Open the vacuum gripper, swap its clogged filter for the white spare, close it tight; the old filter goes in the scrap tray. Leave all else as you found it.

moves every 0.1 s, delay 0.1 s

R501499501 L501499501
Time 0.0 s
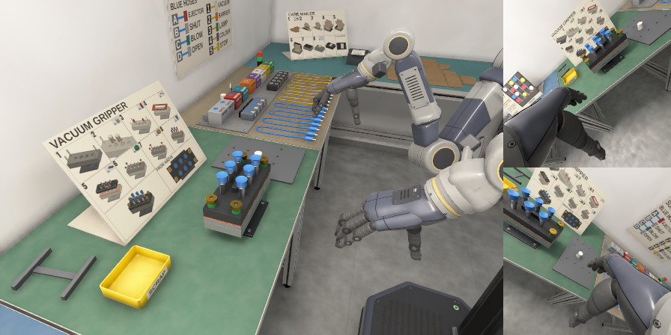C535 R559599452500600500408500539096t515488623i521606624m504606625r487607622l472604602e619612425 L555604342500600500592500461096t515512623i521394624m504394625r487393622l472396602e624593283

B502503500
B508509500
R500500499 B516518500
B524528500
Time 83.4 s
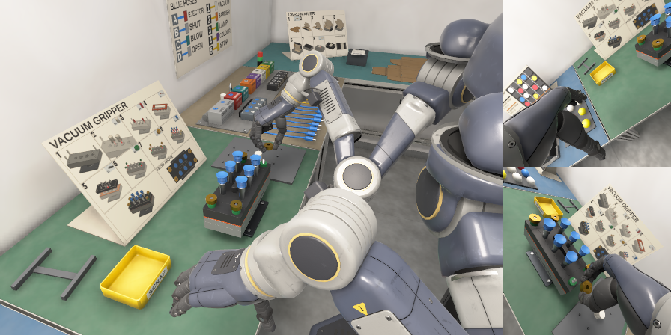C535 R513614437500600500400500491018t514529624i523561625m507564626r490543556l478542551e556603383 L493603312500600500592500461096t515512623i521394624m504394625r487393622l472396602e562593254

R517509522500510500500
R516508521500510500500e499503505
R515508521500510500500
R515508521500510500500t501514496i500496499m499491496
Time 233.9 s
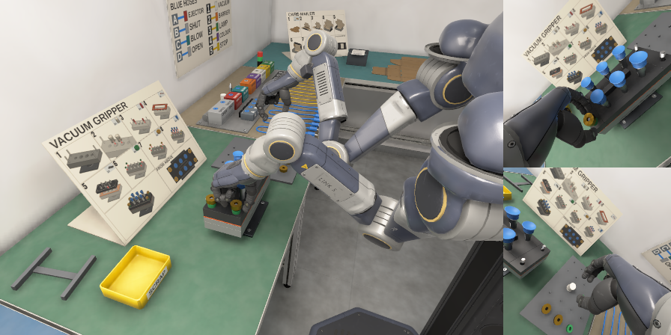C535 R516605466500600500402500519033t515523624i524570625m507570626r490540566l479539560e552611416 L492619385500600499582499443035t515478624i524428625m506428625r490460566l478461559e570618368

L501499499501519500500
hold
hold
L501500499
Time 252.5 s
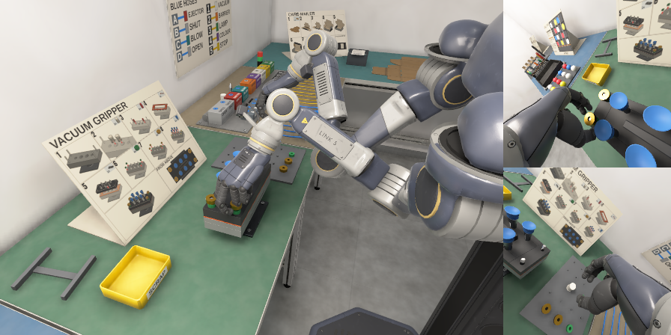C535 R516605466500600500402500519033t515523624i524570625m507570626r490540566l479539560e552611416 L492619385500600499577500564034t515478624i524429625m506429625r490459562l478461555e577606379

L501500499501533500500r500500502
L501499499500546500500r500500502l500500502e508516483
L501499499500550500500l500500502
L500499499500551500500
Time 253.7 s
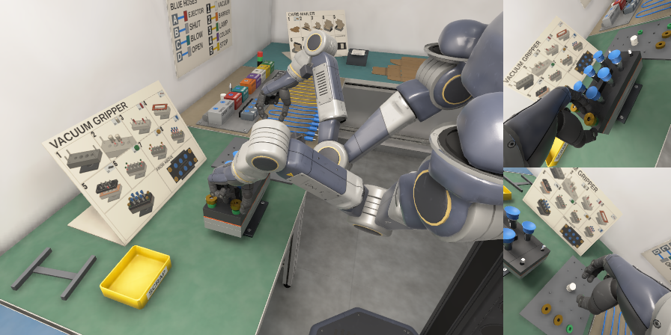C535 R516605466500600500402500519033t515523624i524570625m507570626r490540566l479539560e552611416 L492619385499600500564500423035t515478624i524428625m506428625r490460566l478461559e565614373

Lt500495500i500505500m500505500
L500500499500500500500
Li500505500m500505500
Lt500496500i500505500m500505500
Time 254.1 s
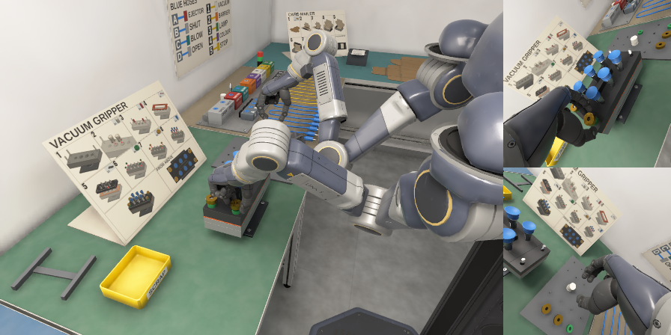C535 R516605466500600500402500519033t515523624i524570625m507570626r490540566l479539560e552611416 L492619385500600500564500423028t515475624i524432625m506431625r490460566l478461559e565614373

Lt500496500i500505500m500505500
Lt500496500i500501500m500505500
Lt500499500i500502500m500501500
Lt501492498i499505498m500503498r500500499l501500499
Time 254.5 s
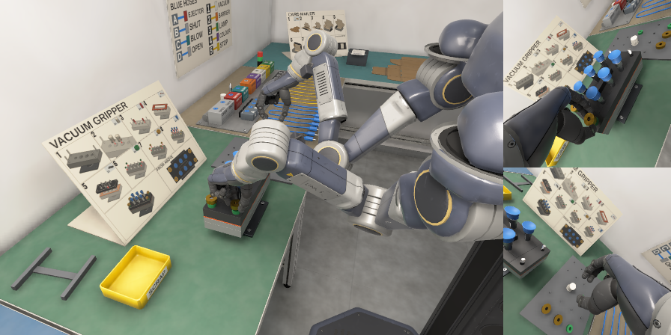C535 R516605466500600500402500519033t515523624i524570625m507570626r490540566l479539560e552611416 L492619385500600500564500423021t515472625i524435626m506436626r490460566l478461559e565614373

Lt501486496i499509497m500506497r500500497l501500497
hold
L501499499500488500500i499509498m500506498r500500497l501500497
L501499499500467500500r500500497e526501498
L501500499500454500500t502487496r500500497l500500498
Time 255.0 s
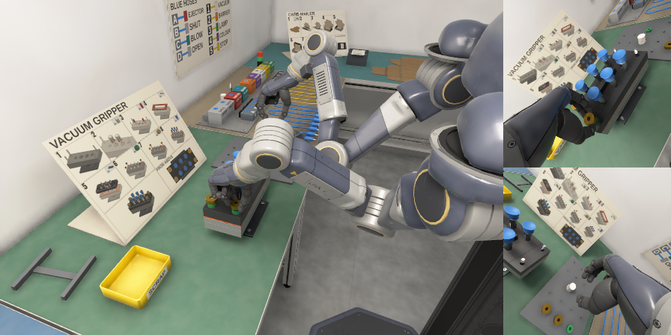C535 R516605466500600500402500519033t515523624i524570625m507570626r490540566l479539560e552611416 L492619385500600500575500434018t514470624i524437625m507437625r490460562l479461556e567614372

L501500499500450500500t503486496m499507498r500500497l500500498
L501500499500449500500t504484495i498510497m499508497r500500497l500500498
L501500499499449500500t504483495i498511497m499509497l500499498
L501500499499449500500t504482494i498511496r500499498
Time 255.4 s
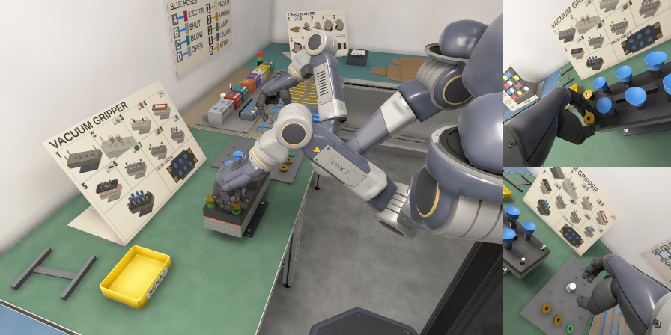C535 R517605466500600500402500519033t515523624i524570625m507570626r490540566l479539560e552611416 L492619385501600500600499504018t514470624i524436626m506437625r490460559l479461553e579613372

L501500499499448500500l500499499e496478520
L501499499500460500500r500499498l500499499
L500499499500481501500
Lt503485495i498510497m500506497r499499499l500499499
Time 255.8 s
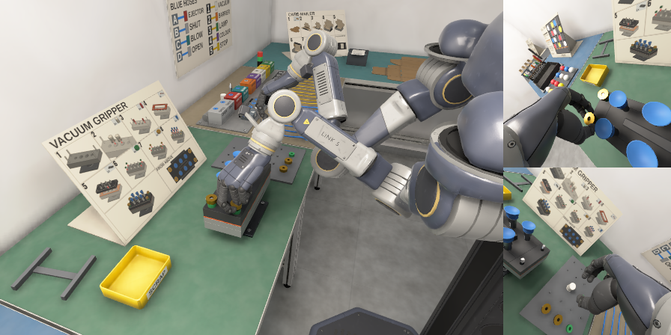C535 R516605466500600500402500520033t515523624i524570625m507570626r490540566l479539560e552611416 L492619385500600500577500563017t514470624i525437625m506438625r491459557l479459551e579605379

Lt503487497i498508498m500504498
Lr499498499
Lt502493498i499504499m500502499r500499500
Lt500499500i501500500m500501500r501501500
Lt500501500i500499500m500499500
Lt500502500i500497500m500497500r500501500
Lt500503500i500496500m500496500
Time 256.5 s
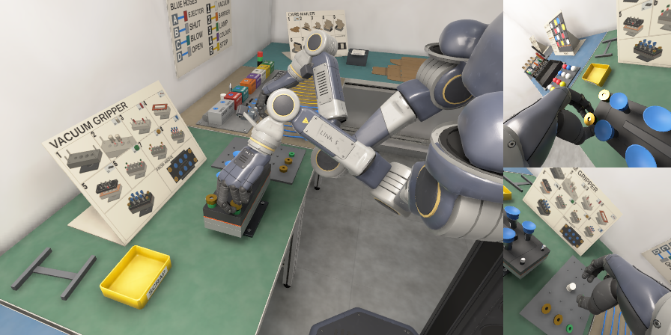C535 R516605466500600500402499519033t515523624i524570625m507570626r490540566l479539560e552611416 L492619385500600500577500564021t514472624i525436626m506437625r491459556l478458551e578605379

Lt501506500i500493500m500492500r500501502l500501502
Lr500501504l500501503
Li499497500r500501507l501503504
Ll501501505
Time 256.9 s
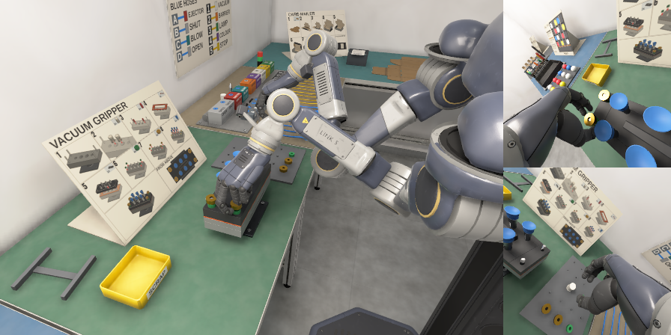C535 R516605466500600500402500519033t515523624i524570625m507570626r490540566l479539560e552611416 L492619385500600500577500564033t515477624i524429626m506430625r490460558l478459552e578605379

Lm501499500r500500504
L501500499500512499500l500500502
L501500499500533499500r500500502l500500502
L501500499500546500500
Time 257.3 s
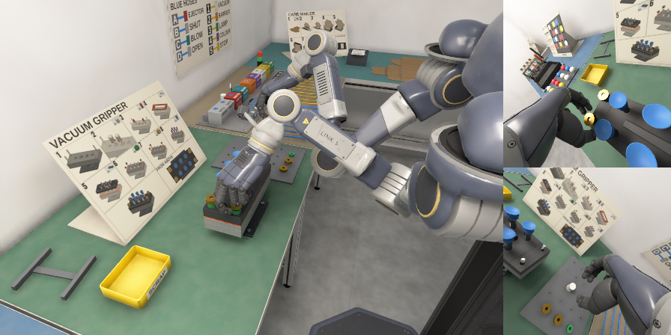C535 R516605466500600500402500519033t515523624i524570625m507570626r490540566l479539560e552611416 L492619385501600500581500558035t515479624i524428626m506428625r490460564l479461557e579606379

L501499498501550500500l500500502e503514486
L501499498501551500500
L500500499500551501500
L500500499500551501500
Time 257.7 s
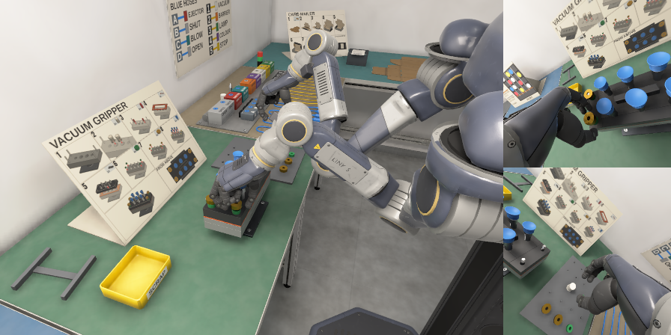C535 R517605466500600500402499520033t515523624i524570625m507570626r490540566l479539560e552611416 L492619385501600500599499488036t515479624i524428626m507428625r490460566l479461559e579612372

L501499499500551500500e464498508
L501499498501540500500
L500499499501519500500
hold
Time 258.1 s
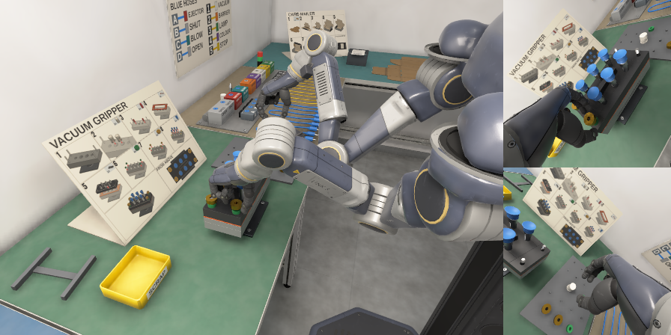C535 R516605466500600500402500519033t515523624i524570625m507570626r490540566l479539560e552611416 L492619385499600499567500426036t515479624i524428626m507428625r490460566l479461560e567613374

hold
hold
Lt500495500i500506500m500504500
hold
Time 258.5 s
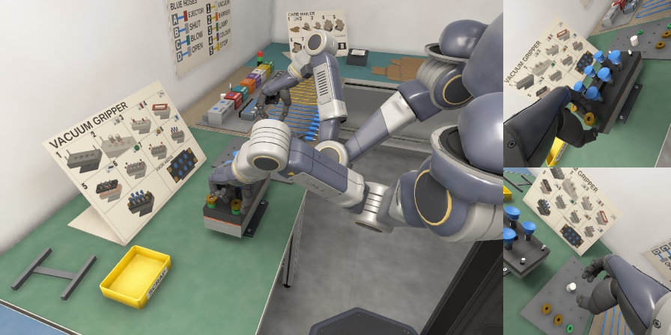C535 R517605466500600500402499519033t515523624i524570625m507570626r490540566l479539560e552611416 L492619385499600500564500423036t515479624i524428626m507428625r490460566l479461560e566613374

L501500499t500495500i500506500m500504500
Lt500496500i500506500m500505500
Lt500496500i500506500
Lt500496500i500501499m500505500
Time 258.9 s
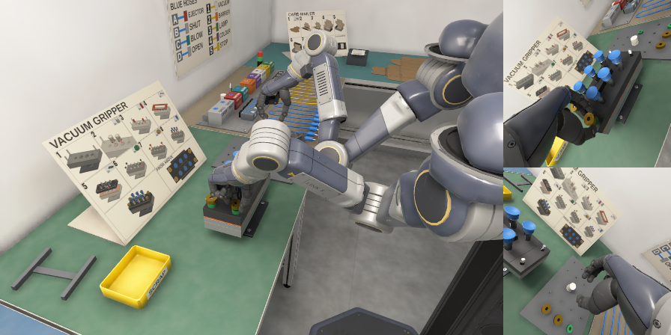C535 R516605466500600500402500519033t515523624i524570625m507570626r490540566l479539560e552611416 L492619385499600500564500423024t515473624i524435626m507433625r490460566l479461560e566613374

Lt500501500m500505500
Lt500496499i499506499m500501500
Lt501489497i499510498m499503498r500499498l500500498
Lt502482495i498512497m499507497r500500497
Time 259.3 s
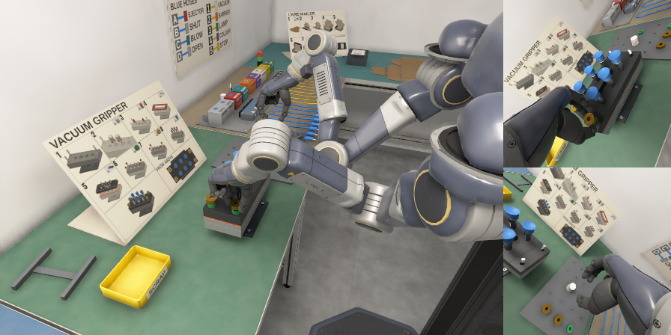C535 R516605466500600500402500519033t515523624i524570625m507570626r490540566l479539560e552611416 L492619385499600500564500423021t515472625i524436626m507436626r490460566l479461560e566613374

L501500499500489500500t502480493i498513496m499509496l501500497
L501500499500468499500t502480494r500500497
L501500499500453500500t503480494i498513496m500508497r500500497l501499498e535499496
L501500499500449500500t504483494i498512496m500507497r500500497l500500498
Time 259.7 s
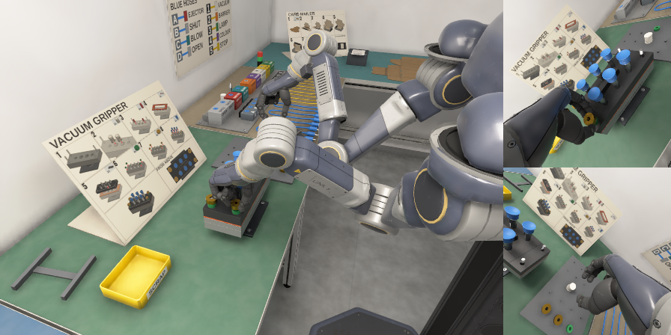C535 R516605466500600500402500519033t515523624i524570625m507570626r490540566l479539560e552611416 L492619385501600500580499440018t513470624i524437626m506437625r491460562l479461557e571614373

L501500499500449500500t504481494i498513496m500508497r500500497l500500498
L501500499499449500500i497513496l500500498
L501500499499448500500t504481494r499499498l500499498
L501500499499448500500r499499498l500499498
